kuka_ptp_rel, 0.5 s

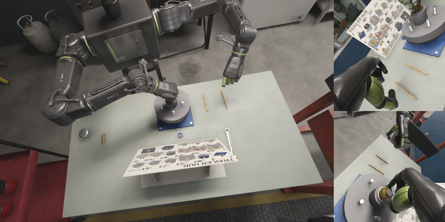R joints 94 15 -91 116 76 -53 29, 325 119 1042, 0 2 -100, 22 98 2, 12, tips 14 28 124, 16 67 125, 7 43 68, -10 40 61, -21 40 55. L joints 121 111 -115 121 101 -67 -31, 321 407 1015, 0 1 -100, -76 65 0, 27, tips 16 -18 107, 16 -76 108, 7 -43 74, -10 -40 66, -21 -39 60. Torso joints 467. Base. Camera 714 66 1761, -41 2 -91, 29 95 -11

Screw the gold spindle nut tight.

R: PTP_REL {A1 1.17, A2 -13.72, A3 0.53, A4 2.99, A5 -16.00, A6 -35.62, A7 62.88}
R: GRIP(0.0)
R: SET_thumb({thumb_x -0.4, thumb_y -6.3, thumb_z 2.3})
R: SET_index({index_x -0.2, index_y 6.1, index_z 2.1})
R: SET_middle({middle_x 0.0, middle_y 0.1, middle_z -3.8})
R: SET_ring({ring_x 0.2, ring_y 0.8, ring_z -4.1})
R: SET_little({little_x -0.8, little_y 0.6, little_z -2.6})
L: PTP_REL {A1 0.00, A2 -0.01, A3 0.18, A4 0.03, A5 0.06, A6 -0.14, A7 0.07}
L: GRIP(27.8)
SET_torso({t1 -0.9})
